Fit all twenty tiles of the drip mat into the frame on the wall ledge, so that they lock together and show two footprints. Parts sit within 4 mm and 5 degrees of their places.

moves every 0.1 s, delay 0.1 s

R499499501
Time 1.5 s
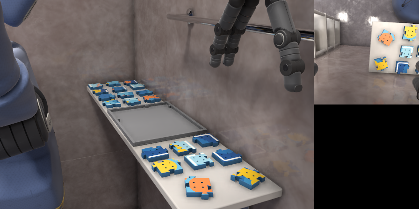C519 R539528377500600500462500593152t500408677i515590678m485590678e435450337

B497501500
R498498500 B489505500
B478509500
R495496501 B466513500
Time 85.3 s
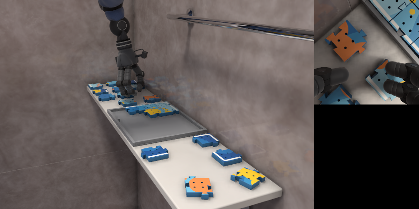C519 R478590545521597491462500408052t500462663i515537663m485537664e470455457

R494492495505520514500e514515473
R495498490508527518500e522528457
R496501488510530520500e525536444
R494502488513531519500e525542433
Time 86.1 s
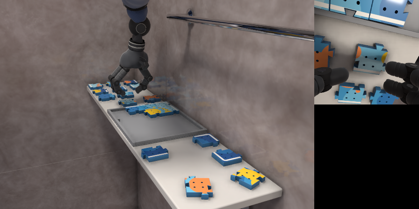C519 R472588539481597518414492450052t500462663i515537663m485537664e483475419

R497506498505507503500
R498504501502502501500
R499501501
hold
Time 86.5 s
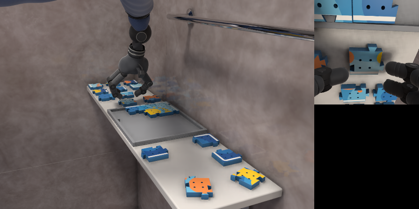C519 R471591538478593528408490461052t500462663i515537663m485537664e484483408

hold
R499503500
R500507500
R500509500
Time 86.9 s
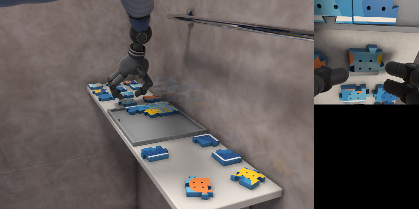C519 R471591537478593528408490461052t500462663i515537663m485537664e484483407

R500509501
R499507501
R499505500
hold
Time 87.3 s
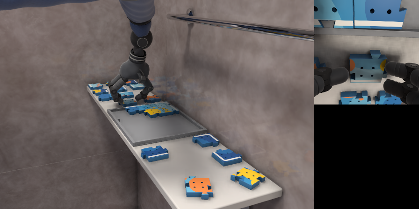C519 R472595538478593528408490461052t500462663i515537663m485537664e484486408

hold
R499499501
hold
Rt500502497i500496497m500496496
Rt500511496i500488497m500488496
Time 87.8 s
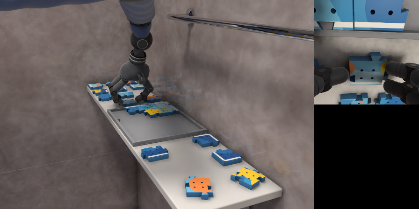C519 R472596538478593528408490461052t500462663i515537663m485537664e484486408

hold
Rt500501501i500502500m500490499
Rt500497501i500501499m500500499
Rt500502499i500498498m500499498
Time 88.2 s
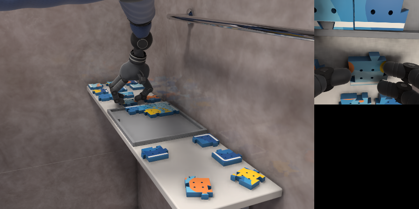C519 R472596538478593528408490461041t500466661i515533662m485526660e484486408

Rt500501500i500498499m500501499
Rt500502498i500498498m500499500
hold
hold
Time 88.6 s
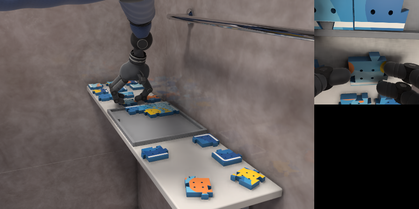C519 R472596538478593528408490461042t500465661i515534660m485526659e484486408

R498498500t500503498i500496499m500498500
Rt500504498
Ri500495499
R499498501t500504497i500494498m500498499
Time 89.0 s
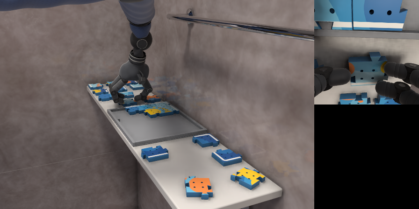C519 R472596537478593528408490461041t500466659i515534660m485524659e484486408

R499497501t500505497
R499496501m500498499
R499494501i500492498
R499491501t500508498i500489497m500496500
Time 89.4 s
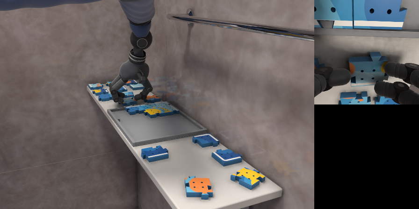C519 R472595538478593528408490461040t500466659i515535660m485522658e484486408

R499489501
R498489501t500509497i500488496m500496499
R498490500t500509497i500487496m500497499
R499493500t500510496i500486495m500497499
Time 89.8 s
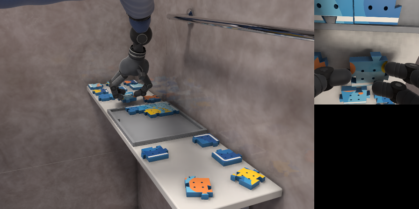C519 R472592538478593528408490461037t500467659i515535661m485518658e484484408

Ri500485495
hold
hold
R500494499500501500500
R503490497500504501500
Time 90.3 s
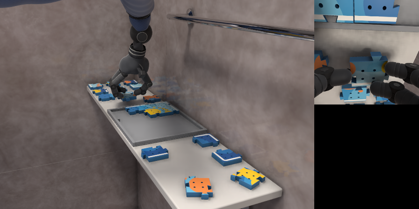C519 R472591538478593528408490461036t500467659i515535661m485516657e484483407

R510490489500512501500e499499482
R518493481500521500500e498503471
R524496474500528500500e497507462
R527499471499532501500e497510460
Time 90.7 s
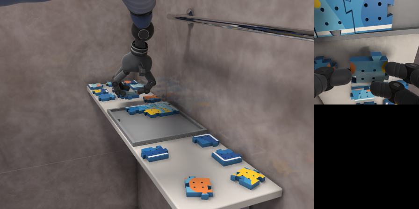C519 R476587533483593532403490478036t500467659i515535661m485516657e484483400

R529499470500534501500e496510461
R530499471500534501500e495508466
R530500472500533501500
R532500471499534501500
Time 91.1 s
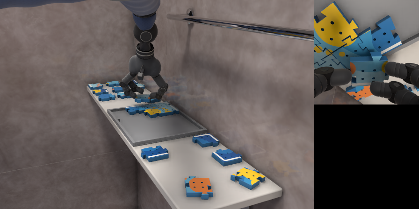C519 R489587521498593536404488525036t500467659i515535661m485516657e482486384

R532498471500534501500t500510497i500484494m500499500
R530498472500533501500e496503484
R528499474500532500500e497501489
R527500475499531500500e498501493
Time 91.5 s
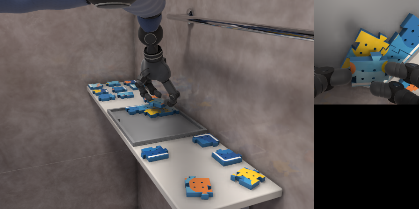C519 R504588508513593534428485568035t500467660i515535661m485515657e480488374

R522502479500527500500e499504496
R517502484500521500500e499502496
R510505490500512500500
R503507496
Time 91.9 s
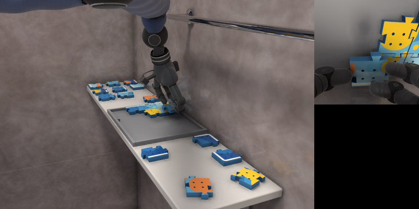C519 R514589499524593527461484591035t500467660i515535661m485515657e479488371

R500504500499501499500t500508496i500485494m500501500
Rt500505498i500487495m500504501
Rt500504498i500488495
Rm500503501
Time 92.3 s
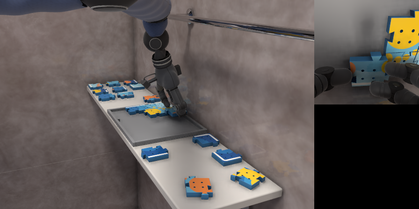C519 R516591498525593525464485592036t500467660i515535661m485516657e479489372

Rt500507498i500488496m500501501
R498499501498501499500t500508497i500488496m500499500
R497500502496502499500t500510496i500487495m500498499
Rt500511495m500497499
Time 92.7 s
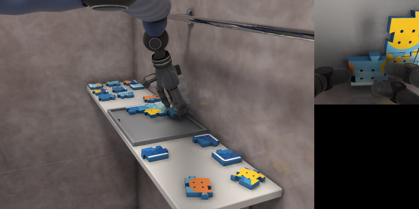C519 R516591498526594524465486593038t500466661i515534660m485519658e479489373

R498501502t500512495i500486495m500497499
R499503500
R499505500
R500504501i500485494
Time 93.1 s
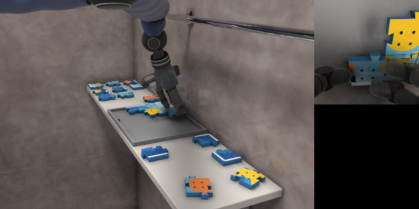C519 R515592498527594521466489593036t500466661i515534661m485516657e480489375

R500504501
hold
hold
hold
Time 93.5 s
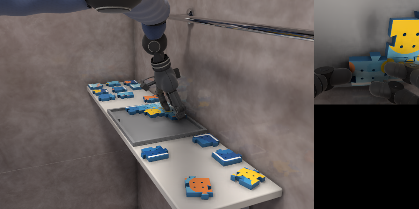C519 R515595498527594521466489593035t500467661i515534661m485515657e480490376

R499498501t500508497i500488496
R499497501t500503499i500496499
R499495501t500499501i500501501m500501500
R499494501t500498504i500502504m500502500
R499493501t500497505i500504506m500504500
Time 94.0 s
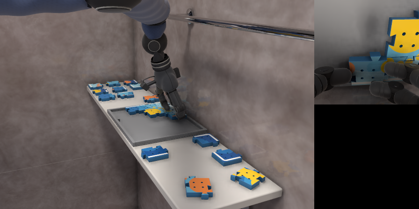C519 R515594498527594521466489593036t500466661i515534661m485515657e480490376

R498491501t500496505m500512501
R496488500t500499498i500501500m500519506
R492485501500499500500t500499497i500499497
R485485512499494501500
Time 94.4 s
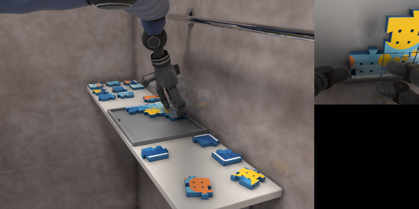C519 R515591498527594521466489593046t500463665i515538666m485526659e480488375

R478487526499489501500t500499499m500505502e504493519
R473493540498484501500t500499499m500502501e506493528
R471498546498480502500e507498536
R471500550498479502500t500499500e507501540
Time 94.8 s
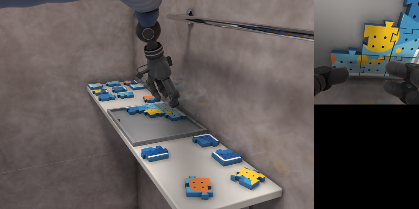C519 R507586508522595524453489587051t500462662i515537663m485536664e481485382

R471500551498479501500e506501543
R469501551498479501500e505502544
R470499550498479501500e503500546
R471498549498480501500e501498547
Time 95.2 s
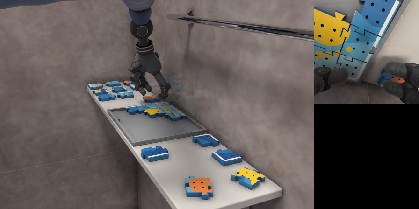C519 R495587529512596526428491569052t500461662i515537663m485536664e484484401

R470499550498479501500e499499550
R470500551498479501500e497499552
R470500551498479501500e495499553
R470499551498479500500e492497555
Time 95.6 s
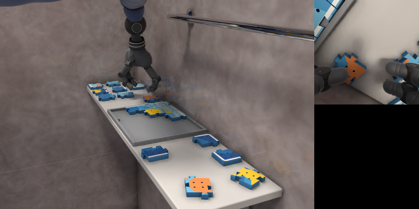C519 R482587550503597525411492544052t500461662i515537663m485536664e483482424

R471498550498479500500e489496556
R472498548498480499500
R472499548498480499500
R470501549498480499500
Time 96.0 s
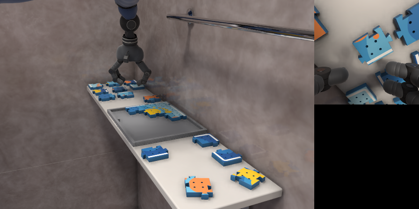C519 R470587572496598521401492515053t500461662i515537663m485536664e479480448

R469503551498480499500
R469503550499480499500e473496559
R471501546499481499500
R476500540499483498500
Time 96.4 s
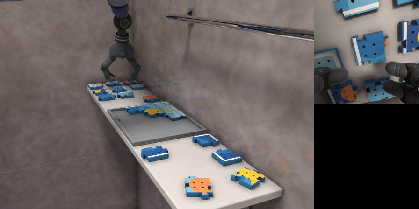C519 R458589593491598516401493485053t500461662i515537663m485536664e469478473

R482500532499487498500
R488502521500492499500
R493505511500496500500
R497504504
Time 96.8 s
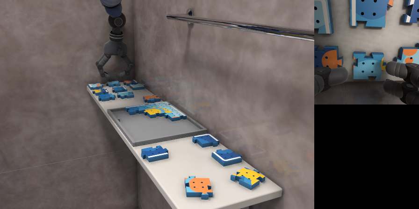C519 R450590607489599512406494466053t500461662i515537663m485536664e459477490

hold
R499498499501500499500
R499498499
hold
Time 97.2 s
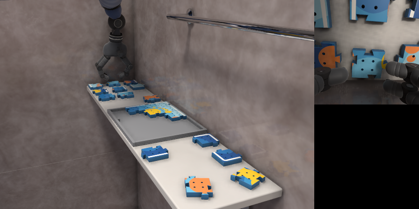C519 R449591608489599512407494464053t500461662i515537663m485536664e458478491

hold
hold
hold
R500499499
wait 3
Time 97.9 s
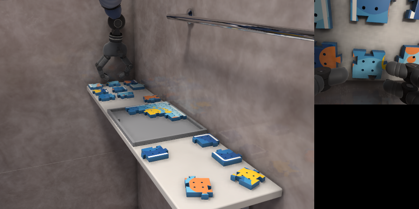C519 R449591608489599512407494464053t500461662i515537663m485536664e458478491

R498504498
R497509497
R497511498499499500500
R498510499
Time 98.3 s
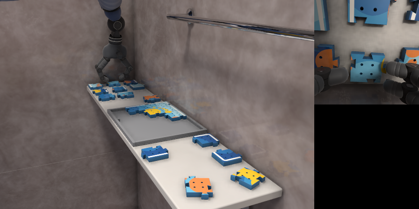C519 R449594607489599512407494464053t500461662i515537663m485536664e459479491

R499509500
R500507499
R500504499
hold
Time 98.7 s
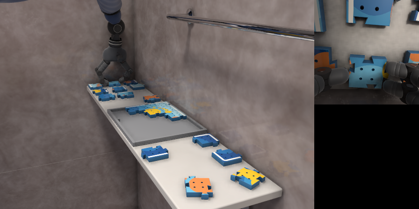C519 R449597607490599511407495463051t500463661i515537663m485536664e459481492

R500503499500500501500
Rt500498502
Rt500502499i500496497m500496497
Rt500510498i500488497m500489497
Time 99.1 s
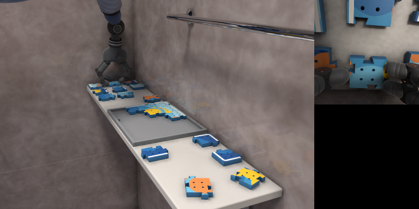C519 R449597607490599512407495463050t500464661i515537663m485536664e459481491

Rt500510498i500488497m500489497
Rt500497501i500501500m500502500
Rt500501500i500500499m500500499
Rt500501500
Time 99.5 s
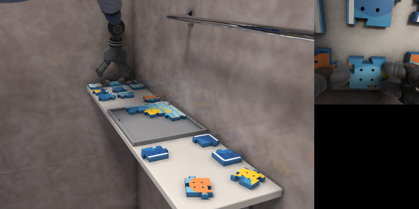C519 R449597607490599512407495463045t500465660i515533662m485533662e459482491

Rt500501500i500499499m500499499
Ri500498499
Rm500498499
Rt500502500m500498499
Rt500502499i500497499
Rt500504498i500496498m500497498
Ri500495498
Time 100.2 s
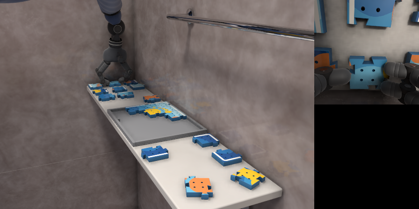C519 R449597607490599512407495463045t500466659i515534661m485532661e459482491

R498501500t500506498i500492498m500495498
Rt500506498
R498500500t500507498i500491498
R498499500t500508498i500490498m500497500
R498498500
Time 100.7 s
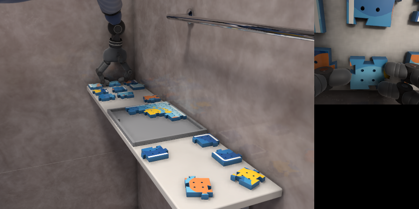C519 R449597607489599512407494463042t500467659i515535661m485527658e459482491

R498496500t500509497i500488497
R499493500i500487496m500498499
R499490500
R499489500t500509496i500485495m500498499
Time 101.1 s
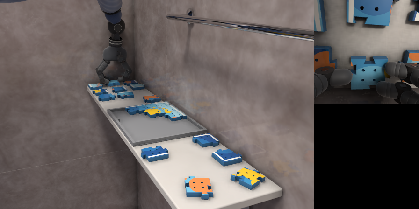C519 R449595607489599512407494463040t500468659i515536662m485525658e459481491

R498490500
R499493500
hold
hold
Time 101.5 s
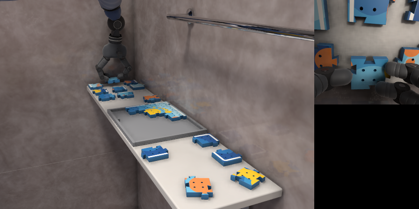C519 R448592607489599511407494463039t500468659i515536662m485524658e459479491

hold
R499494498500501500500
R501490493500503500500
R508490479500508500500
R515493464500513500500e522498465
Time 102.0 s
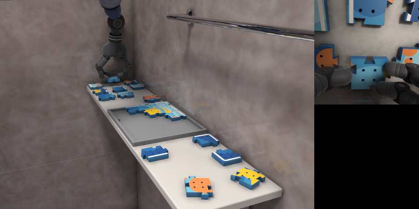C519 R449590606489599512407494465039t500468659i515536662m485523658e459478489

R520496452500517500500e527500454
R522497448500519500500e527504450
R523498448499520501500e525506448
R522498450499520501500e521505451
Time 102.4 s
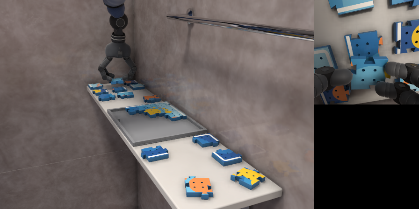C519 R457589588493599514401495488039t500468659i515536662m485523658e470477470

R523498450499520501500e519505450
R522498450499520501500e516504451
R522498450499519501500
R522499450499520500500
